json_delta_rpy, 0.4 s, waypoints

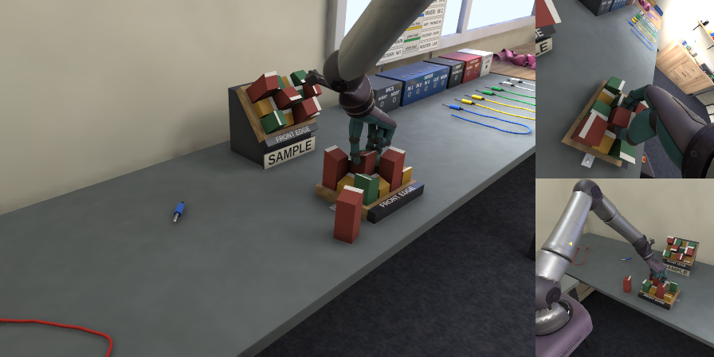R 599 -130 101, 0 0 -100, -1 -100 0, 33, tips 15 23 124, 24 71 125, 7 71 125, -10 43 56, -22 42 51. Base. Camera 96 614 502, 65 -60 -46, -67 -74 0

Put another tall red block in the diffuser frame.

{"arm": {"position": {"x": -0.3, "y": 0.4, "z": 8.7}, "grip": 0.53, "thumb": {"thumb_x": 0.0, "thumb_y": -12.2, "thumb_z": 0.1}, "index": {"index_x": 0.2, "index_y": 11.7, "index_z": 0.1}, "middle": {"middle_x": -0.2, "middle_y": 11.7, "middle_z": 0.1}, "ring": {"ring_x": 0.0, "ring_y": -1.0, "ring_z": 2.0}, "little": {"little_x": 0.0, "little_y": -1.0, "little_z": 1.0}}, "base": {"forward": 0.0, "left": -0.1, "turn_left": 0.0}}
